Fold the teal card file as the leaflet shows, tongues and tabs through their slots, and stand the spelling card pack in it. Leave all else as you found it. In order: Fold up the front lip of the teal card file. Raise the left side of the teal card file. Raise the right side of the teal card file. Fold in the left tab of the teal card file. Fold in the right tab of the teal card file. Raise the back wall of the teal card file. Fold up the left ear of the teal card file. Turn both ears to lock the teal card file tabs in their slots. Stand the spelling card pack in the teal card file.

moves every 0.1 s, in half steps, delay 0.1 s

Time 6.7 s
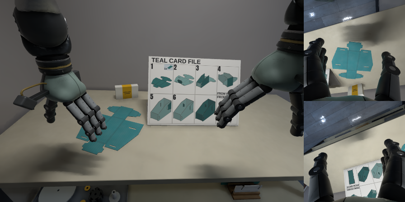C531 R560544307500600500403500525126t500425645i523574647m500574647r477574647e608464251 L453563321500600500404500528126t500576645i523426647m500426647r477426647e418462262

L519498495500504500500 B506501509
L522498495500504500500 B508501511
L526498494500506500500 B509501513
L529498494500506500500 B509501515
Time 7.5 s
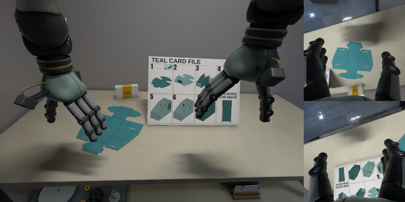C531 R550545317500600500402500518126t500425645i523574647m500574647r477574647e602464265 L453563322500600499404500528126t500576645i523426647m500426647r477426647e417460264

L540498492502508499500 B514502521
R500498497 L539498491502508499500 B515502522
L542498491500508500500 B515501523
L546496490500510500500 B515502524
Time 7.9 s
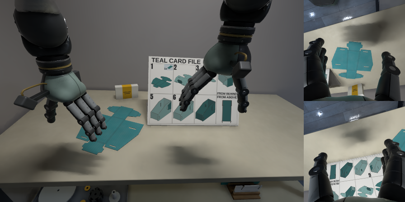C531 R540545326500600500401500510126t500425645i523574647m500574647r477574647e595464278 L453563322500600500404500528126t500576645i523426647m500426647r477426647e415458266

L546498490500510500500 B515502524
L545498488500510500500 B516502524
L545498491500510500500 B516502524
L546498493500510500500 B516502524
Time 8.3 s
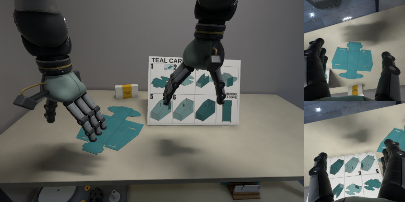C531 R530545333500600500400500503126t500425645i523574647m500574647r477574647e588464290 L452563322500600500404500528126t500576645i523426647m500426647r477426647e413456268

L546498490500510500500 B516502524
L545496488500508500500 B516502524
L543498490500508500500e517502517 B515501523
L545498491502510499500 B515501523
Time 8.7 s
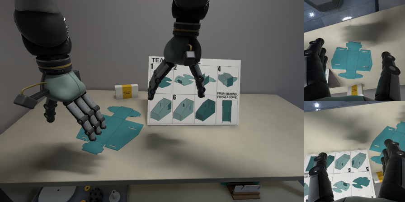C531 R519545340500600500400500496126t500425645i523574647m500574647r477574647e581464301 L452563322500600500404500528126t500576645i523426647m500426647r477426647e412455270

L542498491500508500500 B514502522
L540496492500508500500 B514502521
L538498492500508500500 B513501520
L536498493500508500500 B512501519
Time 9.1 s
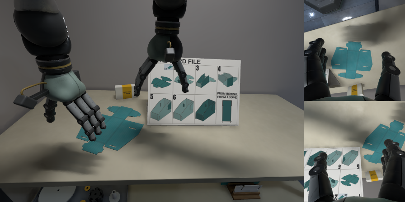C531 R509545345500600500401500489126t500425645i523574647m500574647r477574647e573464310 L452563322500600500404500527126t500576645i523426647m500426647r477426647e410454271

L535498492500506500500 B511502517
L532498491500506500500 B511501516
L528498492500506500500 B510501514
L526498494500506500500 B509501513
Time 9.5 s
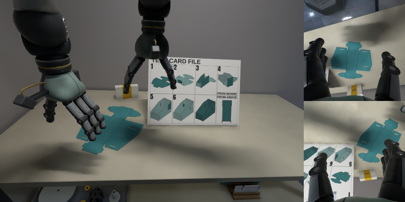C531 R501545349500600500401500484126t500425645i523574647m500574647r477574647e567464317 L452563322500600500404500527126t500576645i523426647m500426647r477426647e409453273

L523498496500504500500 B507501511
L519498495500504500500e502510512 B506500510
L516498494 B505500508
L513498497500502500500 B504501506
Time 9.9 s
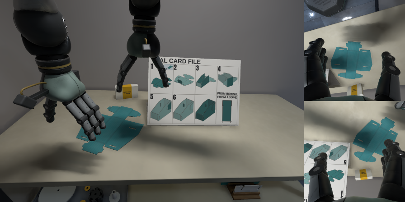C531 R496545351500600500402500481126t500425645i523574647m500574647r477574647e563464321 L452563322500600500404500527126t500576645i523426647m500426647r477426647e408454274

B503501504
L506498498
hold
hold
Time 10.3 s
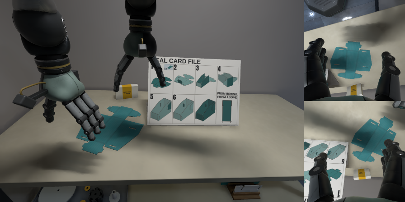C531 R495545352500600500402500481126t500425645i523574647m500574647r477574647e562464322 L452563322500600499404500527126t500576645i523426647m500426647r477426647e408454274

hold
hold
hold
B501495503
B503482511
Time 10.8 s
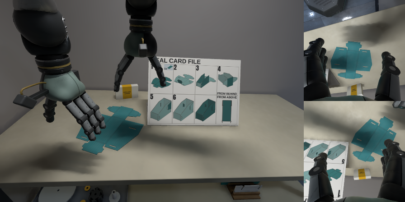C531 R495545352500600500402500481126t500425645i523574647m500574647r477574647e562464322 L452563322500600500404500527126t500576645i523426647m500426647r477426647e408454274

B506467520
B508457525
B509453526
B508459523
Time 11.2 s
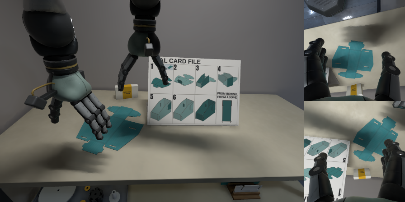C531 R501545355500600500403500475126t500425645i523574647m500574647r477574647e571464332 L459563323500600499402500521126t500576645i523426647m500426647r477426647e421454273

B505472517
hold
hold
hold
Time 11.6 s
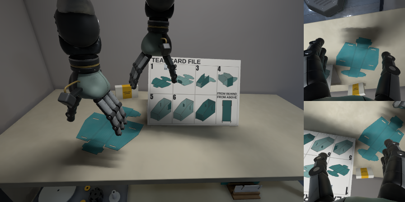C531 R506545358500600499404500471126t500425645i523574647m500574647r477574647e573464335 L465563325499600499402500517126t500576645i523426647m500426647r477426647e425454272

hold
hold
hold
hold
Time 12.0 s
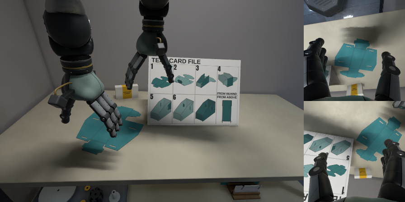C531 R504545358500600500404500471126t500425645i523574647m500574647r477574647e574464335 L464563324500600499402500517126t500576645i523426647m500426647r477426647e425454272

hold
hold
hold
R505502496501496502500
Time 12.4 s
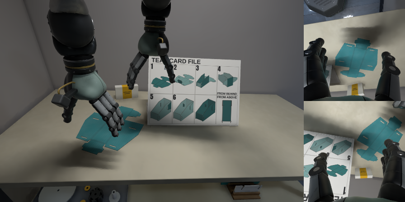C531 R504545358500600500404500471126t500425645i523574647m500574647r477574647e573464335 L464563324500600500402500517126t500576645i523426647m500426647r477426647e425454272

R505506493504492505500e513494503
R507512489506486508500e524488501
R510514484508480509500e533484501
R512518480506476510500e538486502
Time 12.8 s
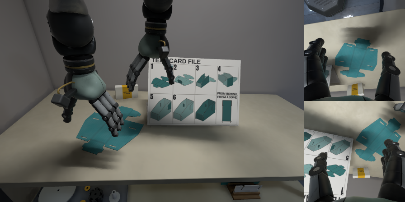C531 R505547356497600503407498463126t500425645i523574647m500574647r477574647e579462336 L464563324500600499402500517126t500576645i523426647m500426647r477426647e425454272

R512518480507474512500
R510522478510472512500
R510522478510472512500
R512522480509474514500
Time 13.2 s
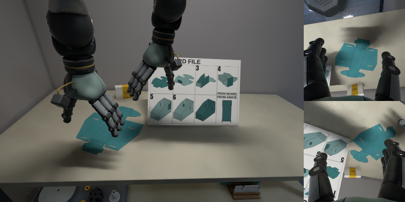C531 R506551352487599508417494445126t500425645i523574647m500574647r477574647e588462337 L464563324500600499402500517126t500576645i523426647m500426647r477426647e425454272

R512522480509474514500
R510522478510472512500
R509522479509472511500
R510522481507474512500
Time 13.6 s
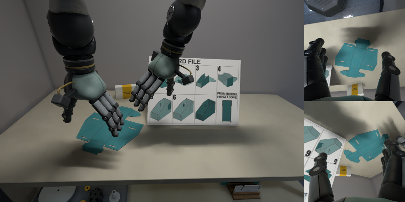C531 R508556348476596511430491429126t500425645i523574647m500574647r477574647e597466339 L464563324500600499402500517126t500576645i523426647m500426647r477426647e425454272

R510522484509474514500
R509522482510472512500
R509520479510472512500
R510520481509474514500
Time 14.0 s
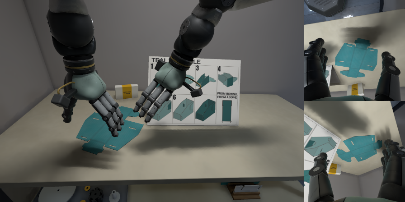C531 R509561345467594512445491417126t500425645i523574647m500574647r477574647e603469340 L464563324500600499402500517126t500576645i523426647m500426647r477426647e425454272

R510522481509474514500
R510524481509472511500
R510524481510472512500
R509522482509474514500
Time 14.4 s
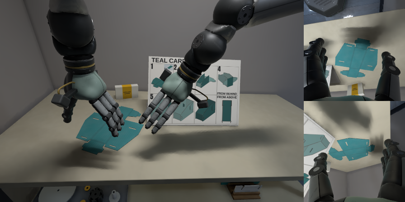C531 R511566341455589510467494406126t500425645i523574647m500574647r477574647e614477341 L464563324500600499402500517126t500576645i523426647m500426647r477426647e425454272

R509520482509474511500
R509520482509474511500
R506516485506478510500
R505512488505484509500
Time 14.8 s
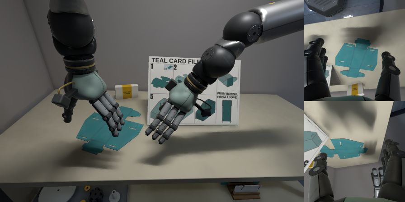C531 R512571337446584506485498401126t500425645i523574647m500574647r477574647e621483340 L464563324500600499402500517126t500576645i523426647m500426647r477426647e425454272

R502506490505490506500
R500502494503494503500
hold
hold
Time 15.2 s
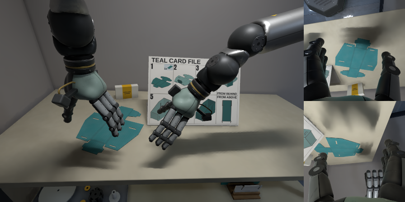C531 R513573336443582504492500400126t500425645i523574647m500574647r477574647e623485340 L464563324500600499402500517126t500576645i523426647m500426647r477426647e425454272

hold
hold
hold
R502496496
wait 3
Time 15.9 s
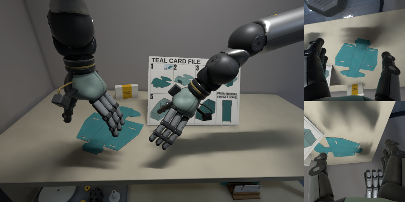C531 R513572336443582504493500400126t500425645i523574647m500574647r477574647e624485340 L464563324500600499402500517126t500576645i523426647m500426647r477426647e425454272

L499498498
L493496498
L483492499501498502500
L469486497504496505500
L458480496505496506500
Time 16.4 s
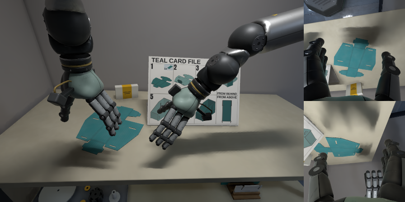C531 R513572336443582504493500400126t500425645i523574647m500574647r477574647e624485340 L461562324499600500401499516126t500576645i523426647m500426647r477426647e424454271

L446476495505496506500e490482469
L434472493505494506500
L424468488506492508500e486480452
L421466483506492508500
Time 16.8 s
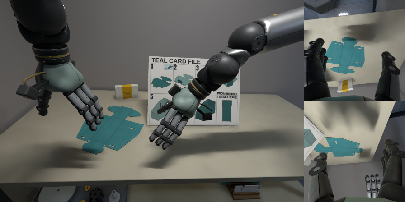C531 R513572336443582504493500400126t500425645i523574647m500574647r477574647e624485340 L446556323494600505401493511126t500576645i523426647m500426647r477426647e420449260

L414462478506492508500e483482439
L412460472508490506500
L412462464508490506500e479490429
L414466457507490505500e482494426
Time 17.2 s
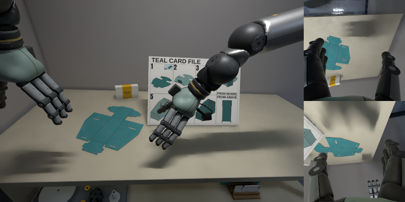C531 R513572336443582504493500400126t500425645i523574647m500574647r477574647e624485340 L427548318489599510401489504126t500576645i523426647m500426647r477426647e415447244

L419470453507490502500e481500422
L426476450508490501500
L434484446507492499500e480518420
L444494445507494496500
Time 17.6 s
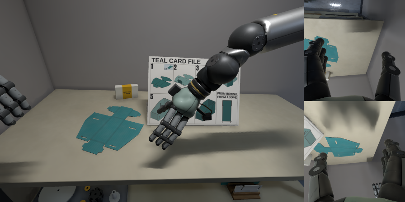C531 R513572336443582504493500400126t500425645i523574647m500574647r477574647e624485340 L410543307489598515401489497126t500576645i523426647m500426647r477426647e410450225

L455502449508496494500e482534429
L464512454509498492500
L476518462509500492500
L490526472509502492500
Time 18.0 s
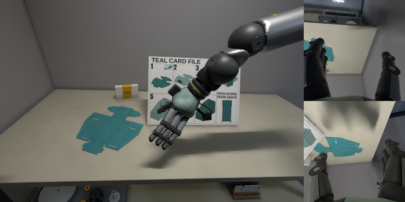C531 R513572335443582504493500400126t500425645i523574647m500574647r477574647e624485340 L402545298494598521400495495126t500576645i523426647m500426647r477426647e407457212

L500532482509504489500
L512536490509506489500e484564469
L521538500511508491500e483568480
L530536511511510491500e484572490
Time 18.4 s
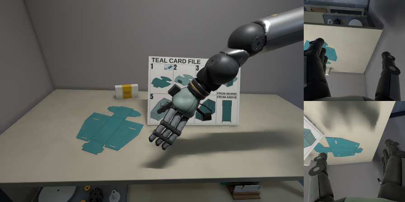C531 R513572336443582504493500400126t500425645i523574647m500574647r477574647e624485340 L403553296502596528400503498126t500576645i523426647m500426647r477426647e403471203

L538534518511514491500e484572500
L542532522511516491500e487570506
L544526528509516492500
L547524528508516494500e488562523
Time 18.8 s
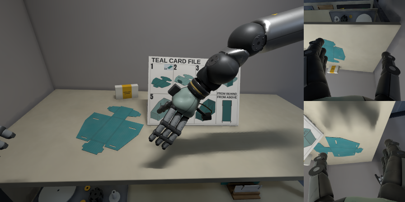C531 R512572336443582504493500400126t500425645i523574647m500574647r477574647e624485340 L411560300512593535401510509126t500576645i523426647m500426647r477426647e400485201

L547518528509518495500
L546512530509518498500
Re497500500 L546510527506516498500e493544529
L541508523506514498500
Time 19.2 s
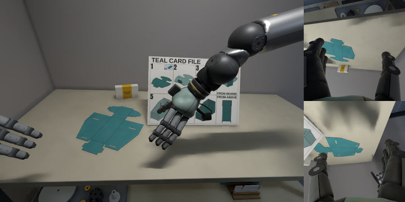C531 R513572336443582504493500400126t500425645i523574647m500574647r477574647e624485340 L422565308521590538404512524126t500576645i523426647m500426647r477426647e398498207

L535502523507512499500
L530504517504510499500
L524500513503508500500e497516521
L516500507503506500500
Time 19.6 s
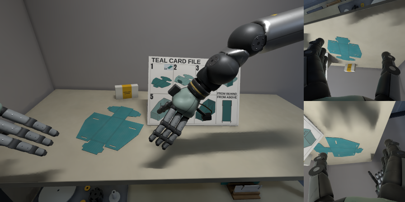C531 R513572336443582504493500400126t500425645i523574647m500574647r477574647e624485340 L428566312524589539406512532126t500576645i523426647m500426647r477426647e398502212

L511498504
hold
hold
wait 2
L507502502500504500500
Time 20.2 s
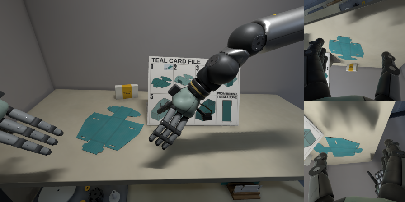C531 R512572336443582504493500400126t500425645i523574647m500574647r477574647e624485340 L429566313525588540406511533126t500576645i523426647m500426647r477426647e397502212

L516506510500508497500
L525512518500512494500e499522530
L536518524500518494500
L547520531503524495500e500528550
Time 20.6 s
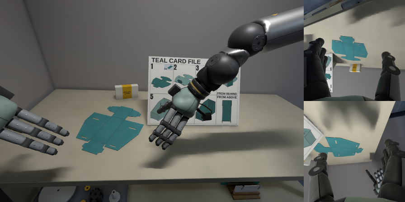C531 R512572336443582504493500400126t500425645i523574647m500574647r477574647e624485340 L434569317532587537411514542126t500576645i523426647m500426647r477426647e397507218

L556524536502528493500e502526561
L566522541503534495500e505526574
L576524544505538496500e510522586
L581524547504544499500e516516596
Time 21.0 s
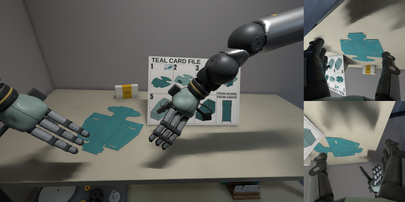C531 R512572336443582504493500400126t500425645i523574647m500574647r477574647e624485340 L445573324542585531422517560126t500576645i523426647m500426647r477426647e398511228

L581522547504548502500e521506605
L580520545505552506500e526492612
L573516543506552510500e533478611
L565510540506552513500e540466610
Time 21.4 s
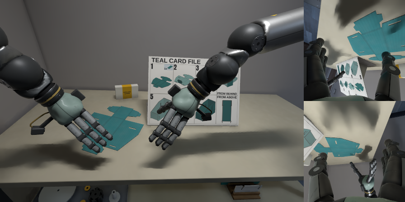C531 R512572336443582504493500400126t500425645i523574647m500574647r477574647e624485340 L464579335549586515453512588126t500576645i523426647m500426647r477426647e404510256

L551508536507552518500e545454603
L534506537506550523500e552444600
Re496494501 L518498540506548526500e559434592
L501490538506544529500e560430580
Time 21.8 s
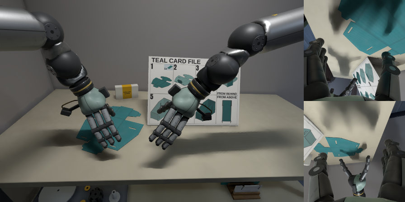C531 R513572336443582504493500400126t500425645i523574647m500574647r477574647e624485340 L472581344538592501489503599126t500576645i523426647m500426647r477426647e414499277

L487484537507540530500e561428566
L477478538507536530500e560430556
L470472536506530529500e557436543
L466468534505526527500e555442535
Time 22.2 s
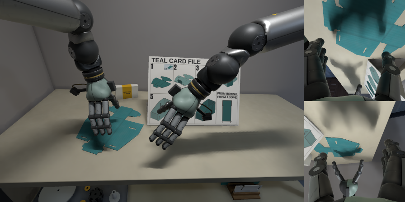C531 R513572336443582504493500400126t500425645i523574647m500574647r477574647e623484340 L468577351520598498513499599126t500576645i523426647m500426647r477426647e424487286

L468466530504520523500
L472468523504516520500e540460519
L477474516504512515500
L486482509502506509500
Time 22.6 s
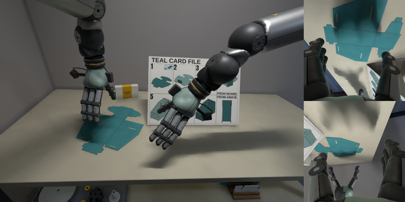C531 R513572336443582504493500400126t500425645i523574647m500574647r477574647e624484340 L460570358502600500529500596126t500576645i523426647m500426647r477426647e434474292

R500500497 L494492502501502504500
hold
hold
L503506497t500499500i500501500m500501500r500501500
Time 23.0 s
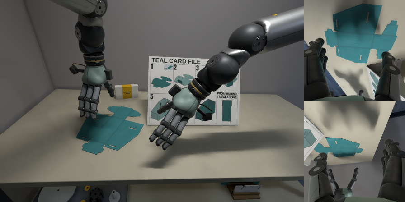C531 R513572336443582504493500400126t500425645i523574647m500574647r477574647e624484340 L459570359500600500530500595126t500576645i523426647m500426647r477426647e435474292

L503512497t500496500i500504500m500504500r500504500
L505522496t500492500i500508500m500508500r500508500
L505530496t500490500i500509500m500509500r500509500
L505536496t500490500i500510500m500510500r500510500
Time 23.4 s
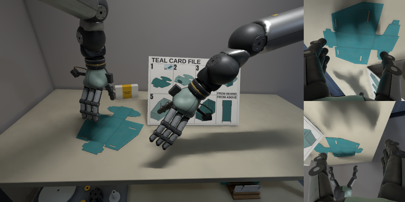C531 R513572336443582504493500400126t500425645i523574647m500574647r477574647e624484340 L460574359500600500530500595116t500568645i523434647m500434647r477434647e435476293

L504536499t500491500i500504500m500504500r500504500
L506536498i500504500m500504500r500504500
L506534498t500501500i500501500m500501500r500501500
L506538498t500493502i500507501m500507501r500507501e510518512
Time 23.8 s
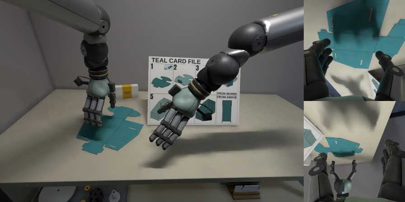C531 R513572336443582504493500400126t500425645i523574647m500574647r477574647e624484340 L461582359500600500530500595103t500560646i523440647m500440647r477440647e435480294

L506538500t500502500i500502500m500502500r500502500
L506536498500502500500t500498499
L506532495t500492500i500503500m500503500r500503500
L505522496t500501499i500500499m500500499r500500499
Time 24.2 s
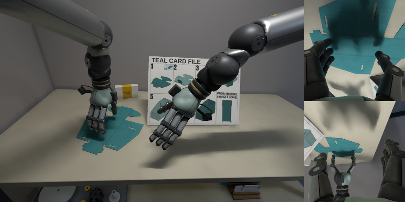C531 R513573336443582504493500400126t500425645i523574647m500574647r477574647e623484340 L462591359500600499531501595097t500558646i523443647m500443647r477443647e437485297

L503514497t500499500i500501500m500501500r500501500
L502506499t500503499i500498500m500498500r500498500
hold
hold
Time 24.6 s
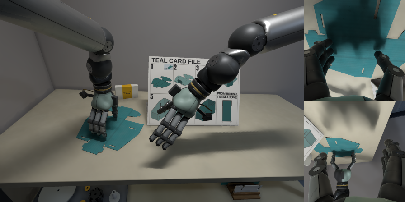C531 R513572336443582504493500400126t500425645i523574647m500574647r477574647e623484340 L462593359500600500531500595099t500559645i523442647m500442647r477442647e438486297

hold
L500500497
L502500499
L502502499
L502502499
L500504497
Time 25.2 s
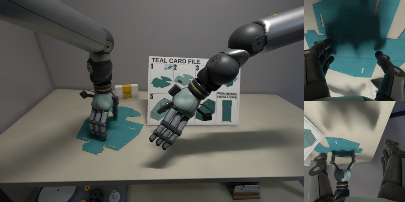C531 R513572336443582504493500400126t500425645i523574647m500574647r477574647e623484340 L463594359500600500531500595099t500559645i523442647m500442647r477442647e438487297

hold
L499502496
L500502497
L500504497
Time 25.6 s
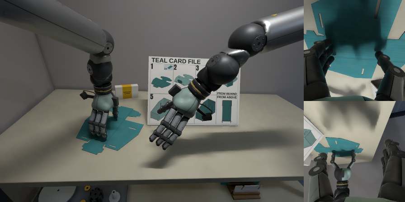C531 R513572336443582504493500400126t500425645i523574647m500574647r477574647e623484340 L463595359500600500531500595099t500559645i523442647m500442647r477442647e438487297

L500504497
L500502497
L500502497
L500504497
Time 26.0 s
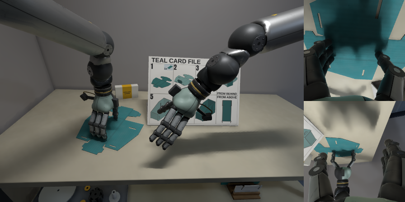C531 R513572336443582504493500400126t500425645i523574647m500574647r477574647e623484340 L463595359500600500531500595099t500559645i523442647m500442647r477442647e438488297

L500504497
L500502497
L500502497
L502504499
